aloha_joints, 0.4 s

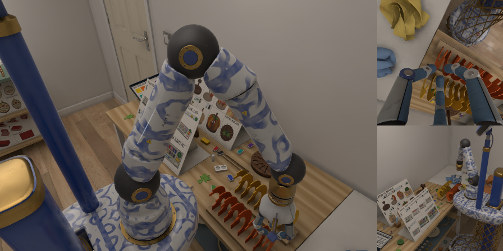R joints 17 22 -27 128 18 33 -148, 324 -229 146, 0 0 -100, 0 100 0, 19, tips 0 -18 147, 15 9 146, -15 9 146. Torso joints 590. Base. Camera -58 -426 821, 44 67 -60, 80 -59 -6
[0.293, 0.387, -0.476, 2.243, 0.322, 0.577, -2.583, 0.14, 0.000, -0.018, 0.147, 0.015, 0.009, 0.146, -0.015, 0.009, 0.146, 0.590, 0.000, 0.000, 0.000]

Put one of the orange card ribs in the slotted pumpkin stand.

[0.296, 0.399, -0.467, 2.243, 0.332, 0.564, -2.585, 0.14, 0.000, -0.017, 0.147, 0.016, 0.009, 0.147, -0.016, 0.009, 0.147, 0.590, 0.000, 0.000, 0.000]
